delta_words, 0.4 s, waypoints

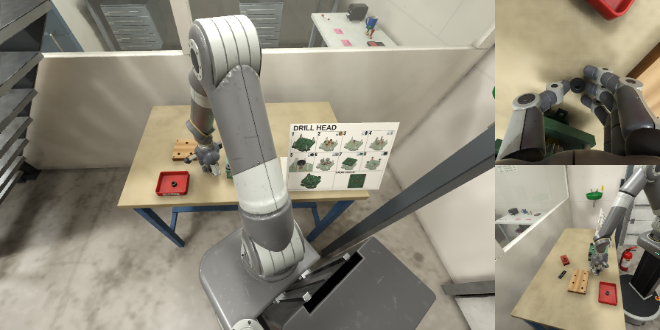R -165 771 518, 0 100 1, -53 -1 85, 24, tips 0 -25 176, 30 18 178, 0 23 178, -30 18 178. Base. Head -36 55. Camera 795, 0 82 57, 100 0 0

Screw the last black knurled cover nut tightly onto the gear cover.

R right 2 up 29 away 1 ccw 2 close 15t500506498i500499499m500494498r500499499 B500500500
